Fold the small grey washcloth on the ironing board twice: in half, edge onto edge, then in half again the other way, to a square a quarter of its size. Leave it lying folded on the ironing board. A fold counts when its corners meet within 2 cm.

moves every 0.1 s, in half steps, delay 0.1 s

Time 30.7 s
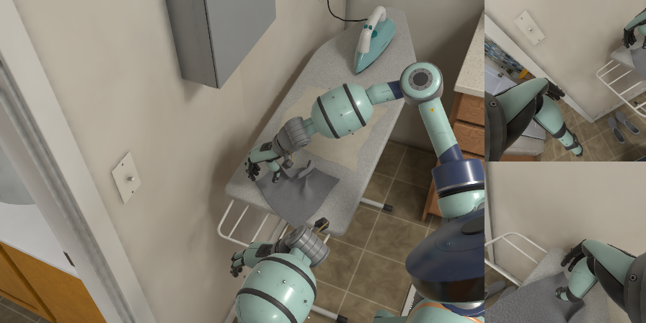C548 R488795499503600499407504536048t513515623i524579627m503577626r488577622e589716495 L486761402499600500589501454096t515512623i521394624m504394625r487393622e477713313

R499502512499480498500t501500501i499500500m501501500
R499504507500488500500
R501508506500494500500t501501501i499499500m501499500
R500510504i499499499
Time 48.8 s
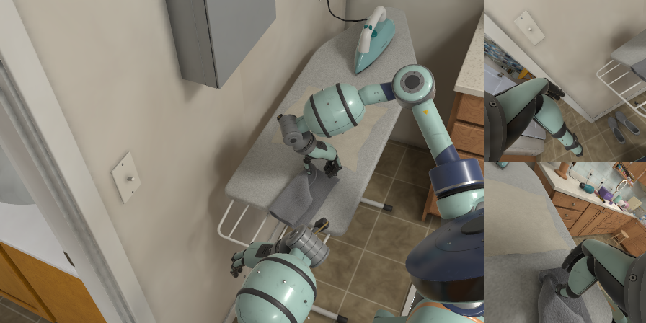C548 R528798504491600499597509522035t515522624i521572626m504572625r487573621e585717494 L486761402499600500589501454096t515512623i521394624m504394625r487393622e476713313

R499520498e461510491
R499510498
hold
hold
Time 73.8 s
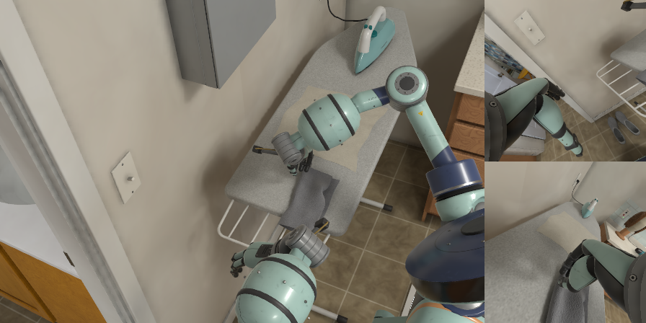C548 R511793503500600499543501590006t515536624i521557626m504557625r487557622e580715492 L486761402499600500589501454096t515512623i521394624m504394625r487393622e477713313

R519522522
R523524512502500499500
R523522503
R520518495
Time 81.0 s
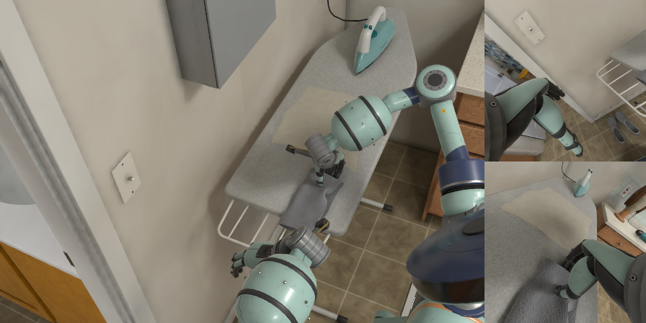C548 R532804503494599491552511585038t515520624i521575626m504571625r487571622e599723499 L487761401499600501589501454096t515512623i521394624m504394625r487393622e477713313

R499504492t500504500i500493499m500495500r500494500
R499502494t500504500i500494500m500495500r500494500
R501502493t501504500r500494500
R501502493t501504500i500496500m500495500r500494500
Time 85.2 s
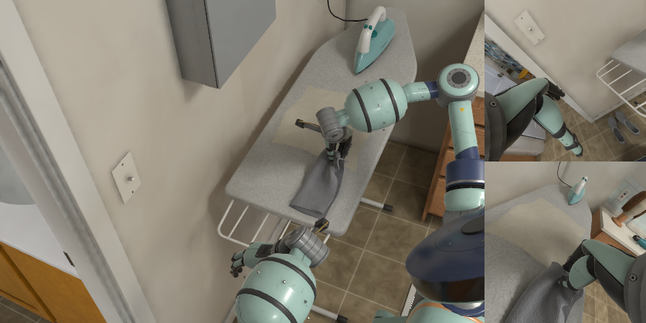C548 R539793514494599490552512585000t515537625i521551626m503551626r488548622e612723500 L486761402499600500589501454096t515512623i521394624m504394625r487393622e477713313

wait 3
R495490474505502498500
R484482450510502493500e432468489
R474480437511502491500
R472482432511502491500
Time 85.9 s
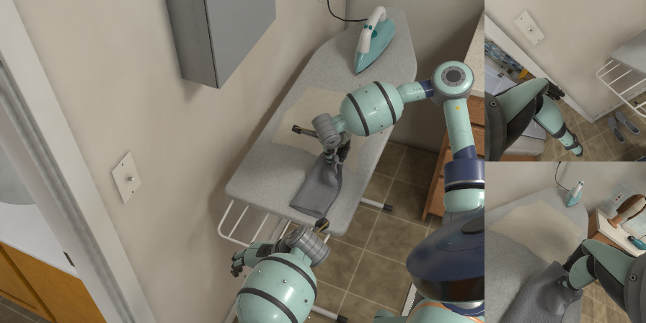C548 R537791509496600494552507585000t515537625i521551626m503551626r488548622e608720498 L487761402499600500589501454096t515512623i521394624m504394625r487393622e477713313

R471488434
R470496437504500498500
R470504443
R472512451
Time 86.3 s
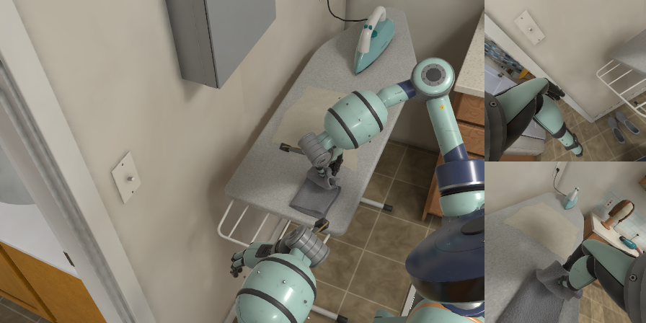C548 R530789494500600500553499585000t515537625i521551626m503551626r488548622e594712494 L486761402499600500589501454096t515512623i521394624m504394625r487393622e477713313

R476522460
R484528470e443516495
R489530476
R491528480
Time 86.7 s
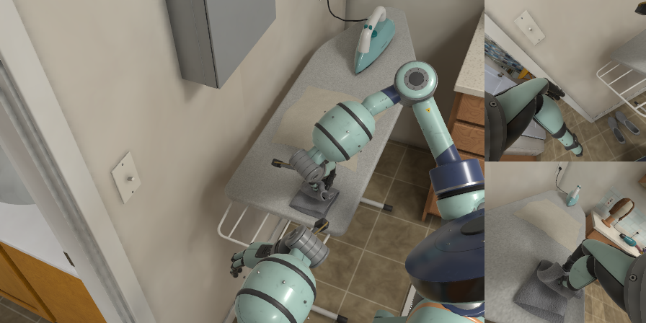C548 R525794486501600500553500585000t515537625i521551626m503551626r488548622e584712491 L486761402499600500589501454096t515512623i521394624m504394625r487393622e477713313

R495516489
R500504496
hold
hold
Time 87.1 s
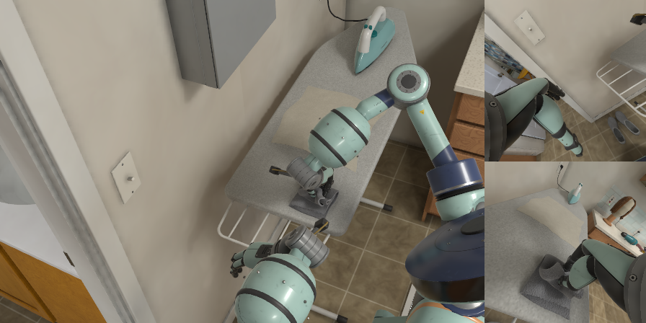C548 R524797484500600500553500585000t515537625i521551626m503551626r488548622e580713491 L486761401499600500589501454096t515512623i521394624m504394625r487393622e476713313

hold
R501496497t504533484r500499500
Rt502522490i499490495m501497496r499506501
R500496496t500498498i500512501m500513499r499516501
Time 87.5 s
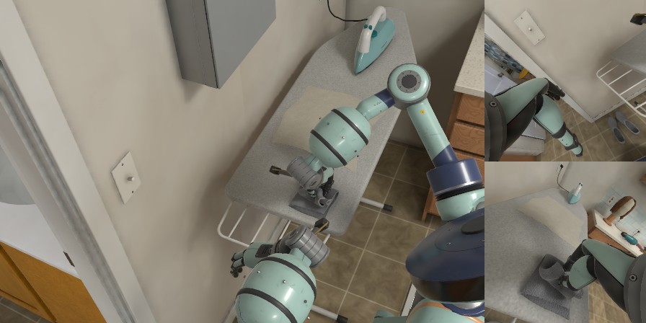C548 R524797484500600500553500585000t515537625i521551626m503551626r488548622e580713491 L486761402499600500589501454096t515512623i521394624m504394625r487393622e476713313

R500498496t500481500i500524500m500523500r499526500
R499498494t500477501i500521500m500520500r500520500
R496496491i500517498m501515499r501510499
R489492481t500492500i500507499m500507499r501507499
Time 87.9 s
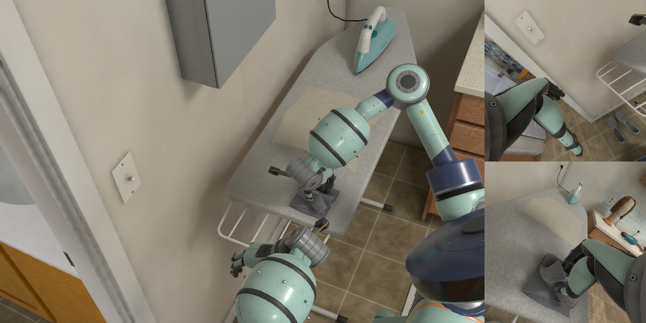C548 R523797484500600500553500585032t515524624i521571626m504570626r487571623e579712490 L486761402499600500589501454096t515512623i521394624m504394625r487393622e476713313

R482490471t500499500m500503500
R480492465
R478494466500496500500i500499500
R477494464498486501500i500499500e461512487
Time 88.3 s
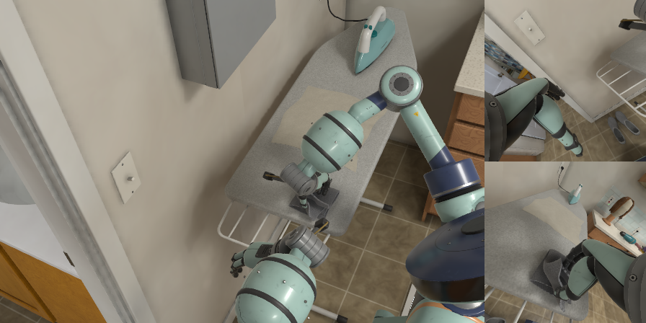C548 R519795478501600500553500585046t515516625i521578625m504577625r488577622e574711487 L486761402499600500589501454096t515512623i521394624m504394625r487393622e476713313

R477494464498478501500e467522495
R476490460501472502500e468530501
R474480461501468502500e470528502
R485456472500470500500e489508500
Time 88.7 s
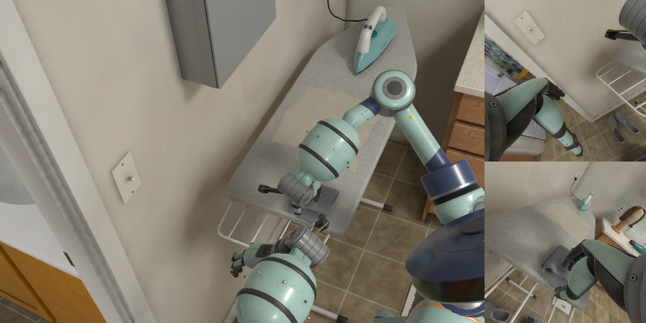C548 R513794470500600500538500593045t515517625i521577625m504577626r488578622e569713486 L486761402499600500589501454096t515512623i521394624m504394625r487393622e477713313

R501436487498474501500e515488500
R525434506498476501500e544484511
R550448524500474500500e563496524
R569460537500474500500e587504533
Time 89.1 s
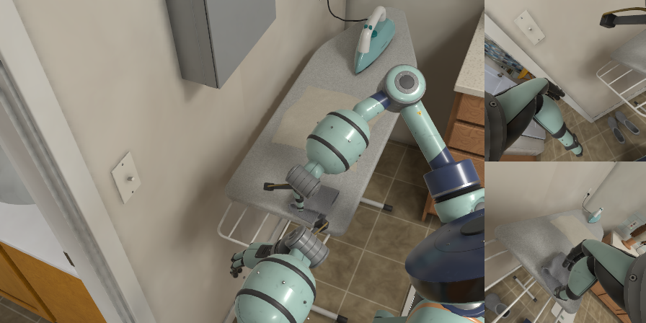C548 R514782469500600499519501598045t515517625i521577625m504577626r488578622e575711487 L486761401499600500589501454096t515512623i521394624m504394625r487393622e477713313

R581468545500476500500e603502529
R587472547500478500500e612510525
R587470547502478499500e616516518
R584472546502480499500e608536517
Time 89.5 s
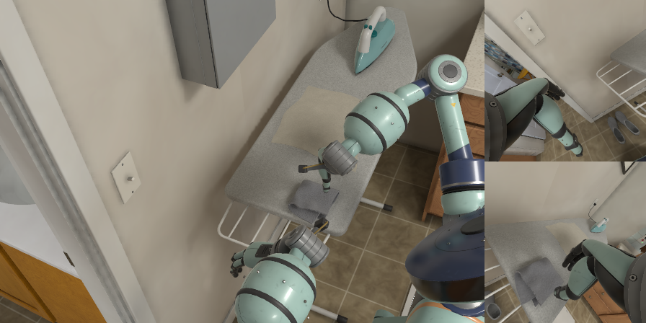C548 R531776479499600499501501600045t515517625i521577625m504577626r488578622e600711494 L486761402499600500589501454096t515512623i521394624m504394625r487393622e477713313

R577474540500482500500
R557482529499486498500
R537488519501492497500
R517494508501496497500
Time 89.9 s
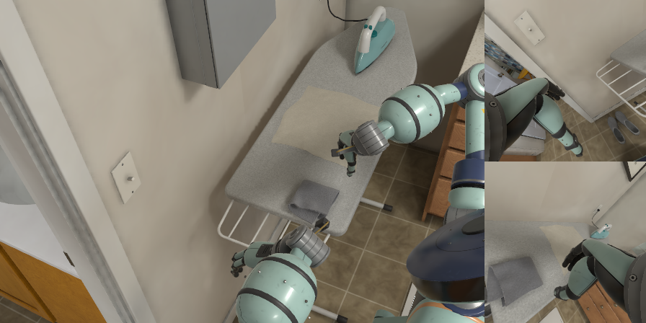C548 R545771486499600499488501599045t515517625i521577625m504577626r488578622e623722497 L487761402499600500589501454096t515512623i521394624m504394625r487393622e476713313

hold
R504498498
hold
Ri500501500
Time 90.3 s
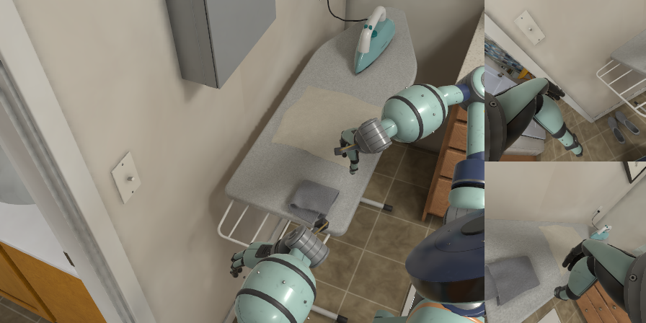C548 R546771487500600499487500599045t515517625i521577625m504577626r488578622e626725498 L486761402499600500589501454096t515512623i521394624m504394625r487393622e477713313

Rt515507500i501511500m500505501
Rt540526493i502533495m500517502r499511501
Rt552548478i505554482m500551495r498534498
Rt538564461i505549477m500566479r496553487
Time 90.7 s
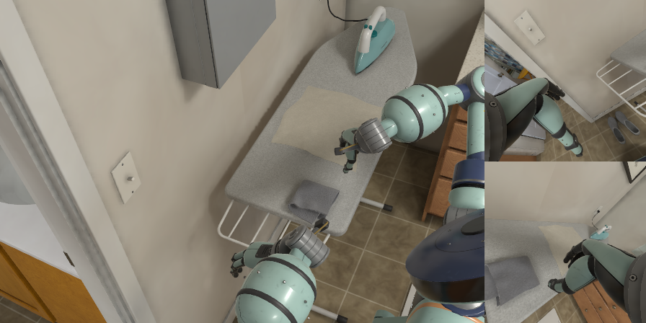C548 R546771487500600500487500599048t542530623i522598624m504588628r487584623e626725498 L486761402499600500589501454096t515512623i521394624m504394625r487393622e477713313

Rt502566454i503531480m501549481r496553476
Rt488543468m501527481
Rt488520485i501507493m501506494r499510492
Rt494502500i497494507m500495504r500498501
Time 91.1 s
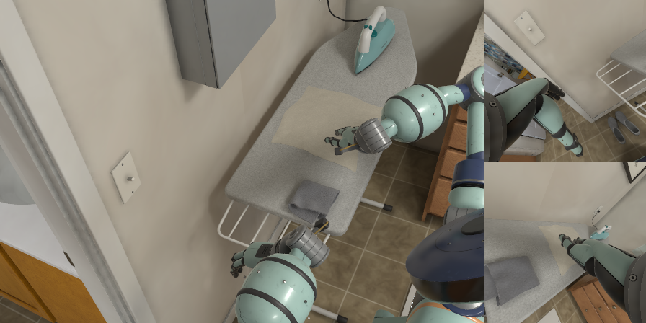C548 R546771487500600499487501599029t561600576i526639601m504649607r483642601e626725498 L486761402499600500589501454096t515512623i521394624m504394625r487393622e477713313

Rt497487509i491464524m499456520r501477515
Rt489472513i491430529m500411503r504428513
Rt479460509i495421516m502406466r506406478
Rt468455496i499442501m502440454r506426451
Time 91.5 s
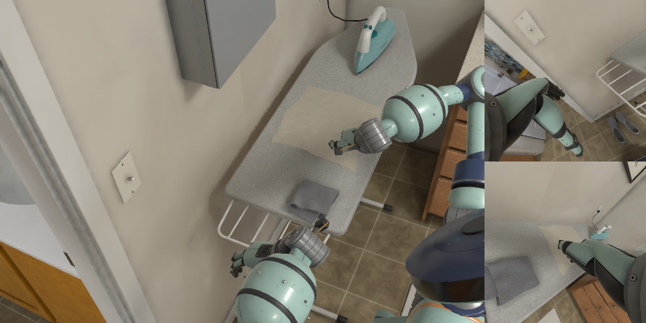C548 R546771487500600499487501599000t552584587i517592628m504581622r485592620e626725498 L486761402499600500589501454096t515512623i521394624m504394625r487393622e477713313

Rr503469452
Rt486482496i500492498
Rt493494498m500499494r500500493
Rt496499498m500500495
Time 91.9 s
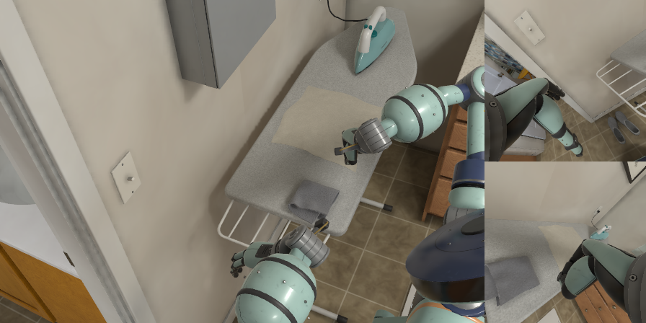C548 R546771487500600500487500599000t527546583i517548625m506544580r490540568e626725498 L486761402499600500589501454096t515512623i521394624m504394625r487393622e477713313

R498502496501494502500t498499499
R492504493501486502500t499499499
R485510487503476503500t498499499
R481512482503470503500t498500499
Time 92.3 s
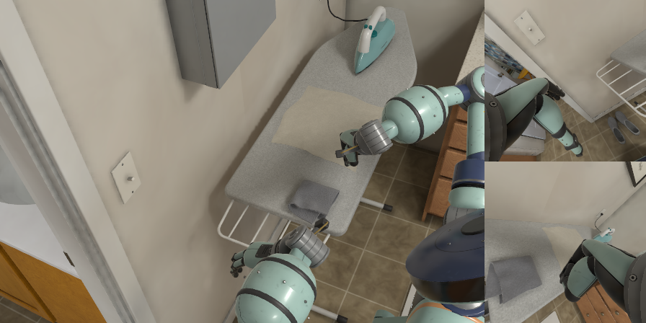C548 R544772486499600500480500598000t523544581i517548625m506544575r490540566e626725498 L486761402499600500589501454096t515512623i521394624m504394625r487393622e477713313

R478516481503466503500
R477516482504464505500
R476516480504464505500
R476516480504462505500
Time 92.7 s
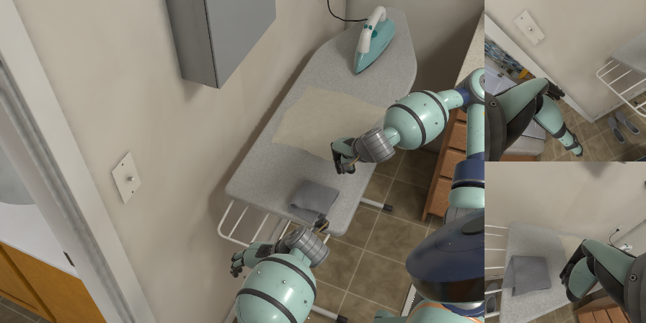C548 R538775482496600503456496590000t521544581i517548625m506544575r490540566e626727498 L486761402499600500589501454096t515512623i521394624m504394625r487393622e477713313

R477516482504464505500
R477516482504464505500
R476516480504464505500
R477516482502464505500
